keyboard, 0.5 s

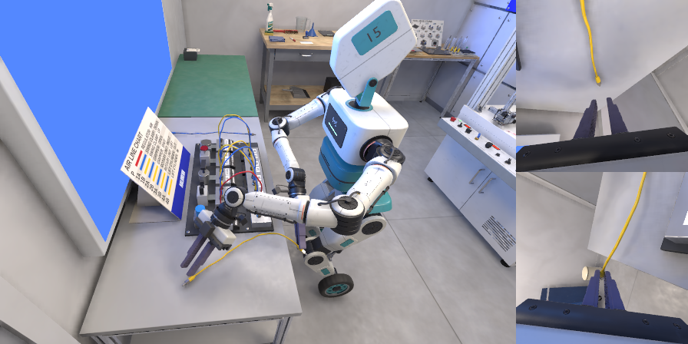R 196 785 523, 6 49 -87, -13 87 48, 11. L -165 735 402, -53 71 -48, 67 0 -74, 23. Base. Camera 816, 4 65 76, 100 -6 0

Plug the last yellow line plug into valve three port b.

R> x11 L> d1 f63 w4 e1
